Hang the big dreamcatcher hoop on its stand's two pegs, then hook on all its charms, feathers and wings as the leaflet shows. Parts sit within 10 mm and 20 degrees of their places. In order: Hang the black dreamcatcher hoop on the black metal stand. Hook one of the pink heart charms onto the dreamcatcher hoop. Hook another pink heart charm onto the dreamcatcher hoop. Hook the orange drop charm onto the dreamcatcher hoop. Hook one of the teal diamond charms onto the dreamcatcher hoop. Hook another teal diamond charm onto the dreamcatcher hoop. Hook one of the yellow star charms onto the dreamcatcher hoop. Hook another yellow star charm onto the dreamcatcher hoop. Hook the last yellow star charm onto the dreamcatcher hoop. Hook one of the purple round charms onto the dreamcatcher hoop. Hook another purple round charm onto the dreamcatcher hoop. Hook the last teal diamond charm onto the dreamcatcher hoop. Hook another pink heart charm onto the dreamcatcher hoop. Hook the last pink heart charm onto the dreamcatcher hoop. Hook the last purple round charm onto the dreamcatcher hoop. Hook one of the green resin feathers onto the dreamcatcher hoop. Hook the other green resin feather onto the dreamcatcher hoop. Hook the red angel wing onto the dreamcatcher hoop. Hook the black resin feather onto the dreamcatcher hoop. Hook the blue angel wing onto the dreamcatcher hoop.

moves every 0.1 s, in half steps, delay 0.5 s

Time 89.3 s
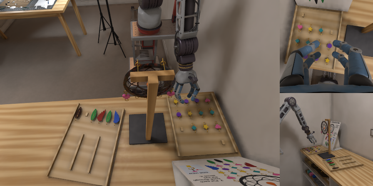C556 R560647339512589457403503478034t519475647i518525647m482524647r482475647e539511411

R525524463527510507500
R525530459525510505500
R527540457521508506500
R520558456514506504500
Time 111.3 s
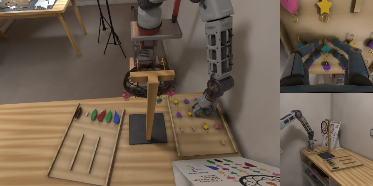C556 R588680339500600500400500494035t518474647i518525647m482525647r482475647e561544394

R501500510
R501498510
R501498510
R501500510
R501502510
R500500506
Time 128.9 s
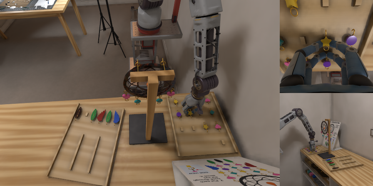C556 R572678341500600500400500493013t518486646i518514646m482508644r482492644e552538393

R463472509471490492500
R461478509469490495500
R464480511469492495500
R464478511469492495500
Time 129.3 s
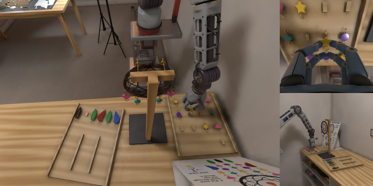C556 R570666341503600492400502491013t518486646i518514646m482508644r482492644e549528399

R463478509470494496500
R462478507468494497500
R460476506468496497500
R461474503468498497500
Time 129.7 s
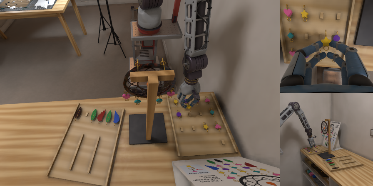C556 R563661342509595472401505484013t518486646i518514646m482508644r482492644e543518404

R460470499468500497500
R459468496466502498500
R458466492466504498500
R457468488466506498500
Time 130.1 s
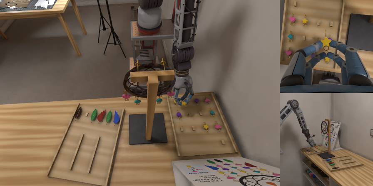C556 R555656343513586451402503479013t518486646i518514646m482508644r482492644e538514407

R453472489467506495500
R448474495467506495500
R446472495467506495500
R448470493467506495500
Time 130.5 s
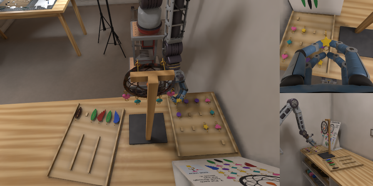C556 R547649342514572432402500480013t518486646i518514646m482508644r482492644e533512408

R450468488467506495500
R455464482465506496500
R456462480465506496500
R458462479465504496500
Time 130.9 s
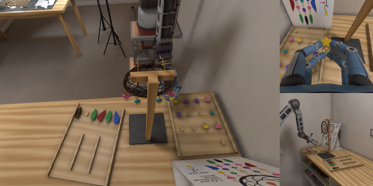C556 R536642340513554417401499484012t518486646i518514646m482508644r482492644e527514404

R456464480465504496500
R454468478465506496500
R449474467470506496500
R450482457474506497500
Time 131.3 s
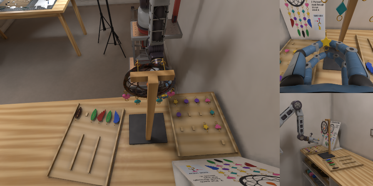C556 R527634336511533406401499488012t518486646i518514646m482508644r482492644e520519400

R459488460480504497500
R475492472487502498500
R489494483
R498500488
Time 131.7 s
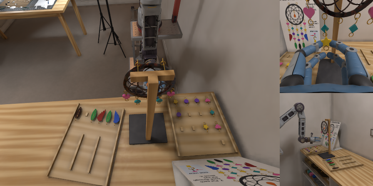C556 R517626331508510401400499492012t518486646i518514646m482508644r482492644e512525395

Ri501495498
Ri501495498
Ri501495498
Ri501495498
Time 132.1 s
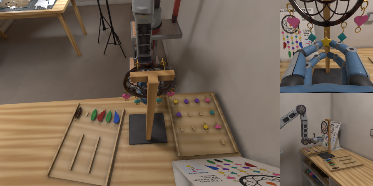C556 R511624325506500400400500494012t518486646i518514646m482508644r482492644e507530392

Ri501495498
R498498494i501495498
R498498488i501495498
R500498487i501495498
R501502489i501495498
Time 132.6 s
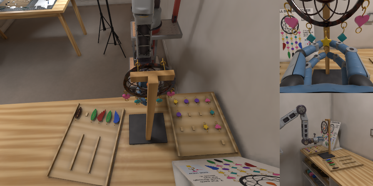C556 R511624324506500400400500494012t518486646i518514646m482508644r482492644e508530392

R502502491i502495498
R499502490i502495498
R499500490i502495498
R500502492i502495498
R501502496i502495499
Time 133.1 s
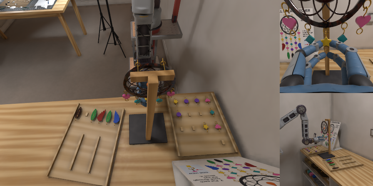C556 R511624322506500400400500494012t518486646i518514646m482508644r482492644e508530392

Ri502495499
R500502500i502495499
R501504502t500504498i502494498
R501506502i502494498m500499500
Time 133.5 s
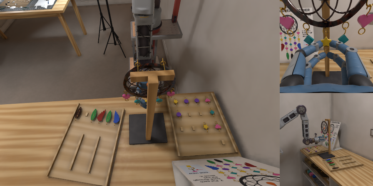C556 R511624320506500400400500494012t518486646i518514646m482508644r482492644e508530392

R501506502i502494498
Rt500504499i502494498
Ri502494498
Ri502494498
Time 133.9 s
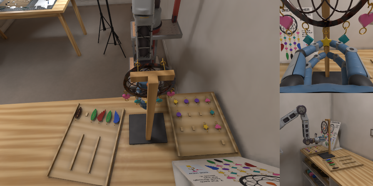C556 R511625320506500400400500494013t518486646i518515646m482508644r482492644e508531392

Ri502494498
Ri502495499m500501501r500499501
R500502500t500503499i502495499
Rt500502499i501497499
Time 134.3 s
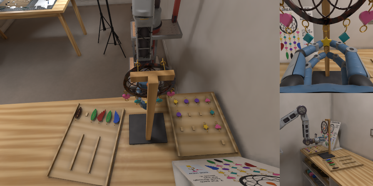C556 R511626320506500400400500494012t518486646i518515646m482507644r482492644e508531391

Rt500501500i500499500m500500499
Rt500499500i500500499r500501499
Ri500501499r500500499
Rm500501500r500499499
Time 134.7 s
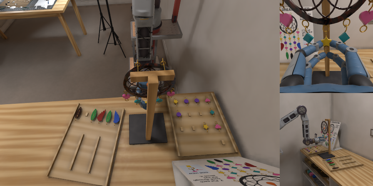C556 R511626320506500400400500494013t518486646i518515647m482508645r482491644e508531391

Rt500499500i500501500m500502500r500498500
Rt500497499i500503500m500504500r500496500
Rt500495500i500505500m500509501r500493501
Rm500509502r500492502
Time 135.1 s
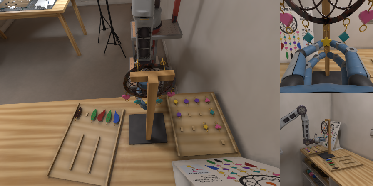C556 R511626320506500400400500494014t518485646i518516647m482508644r482491644e508532391

Rm500508502r500493502
R498500501m500505502r500495502
R499500504m500503501r500497501
R500500508r500498501
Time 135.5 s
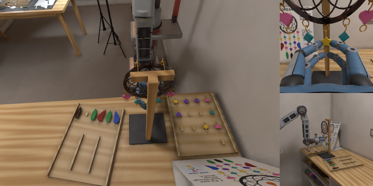C556 R511626320506500400400500494018t518483646i518517646m482510644r482489644e508532391

R500500513m500501500
R498500515m500501500r500499500
R498500521
R498500528
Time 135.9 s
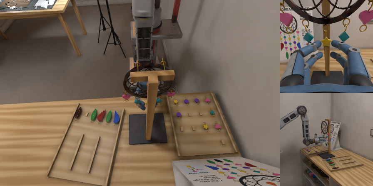C556 R511626320506500400400500494025t518480646i518521646m482519646r482481646e508532391

R498500530
R500500527
R499500517
hold
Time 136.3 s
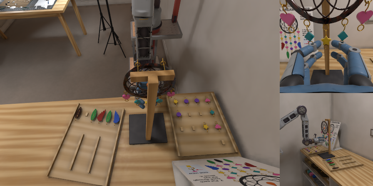C556 R511626323506500400400500494025t518480646i518521646m482520646r482480647e507531391

hold
hold
R514506504504498501500
R528510508511496503500t500498500i500501500m500501500r500499500
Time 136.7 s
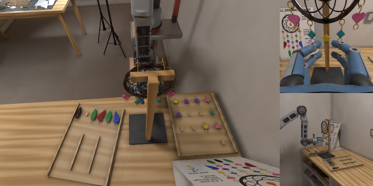C556 R510626329506500400400500494025t518480646i518521646m482521646r482479646e506531391

R546516515520494504500
R558520518525492505500m500502500r500498500
R570528519529492506500m500501500
R574532516531490505500
R581532513533488507500
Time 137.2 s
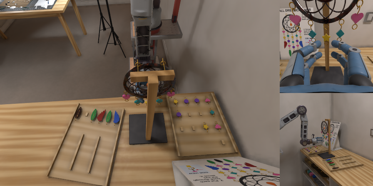C556 R512627329507502400400500493025t518480646i518521646m482521646r482479646e508530392

R583532513533488507500
R589530513533488507500
R589528511533488505500
R588524509533488505500
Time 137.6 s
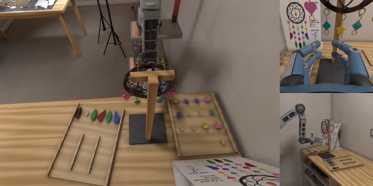C556 R525632333512520403401498488028t518478646i518522646m482522646r482478647e518524396

R584524508533490507500
R575526513533490507500
R563528517535492506500
R549532519535494506500
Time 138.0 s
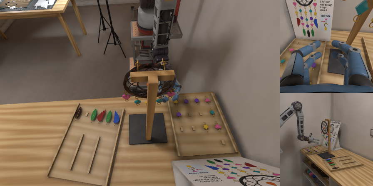C556 R542640336518542411402497479028t518478646i518522646m482522646r482477647e531518402

R539534520534494509500
R531536514533496507500
R528532504533500507500
R529528493533504507500
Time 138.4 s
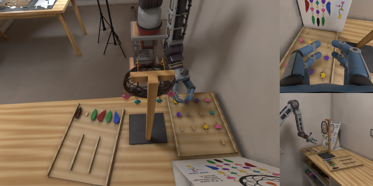C556 R559646339522562425404499471028t518478646i518522646m482522646r482477647e540514407

R530524489533504505500
R531522485530506504500
R530520481529508506500
R531514478529508506500
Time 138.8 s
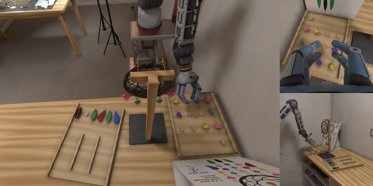C556 R567653342520579443405501468028t518478646i518522646m482522646r482477647e544514408

R529510477529510506500
R530506474527512507500
R529506472525512507500
R531504470525512507500
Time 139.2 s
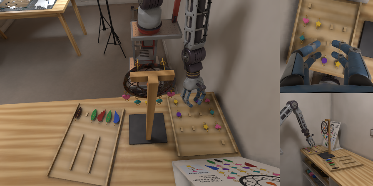C556 R573659340515591461404504473028t518478646i518522646m482522646r482477647e548519406

R532504468525512507500
R533510463523512508500
R534518459519512507500
R531536455512510505500
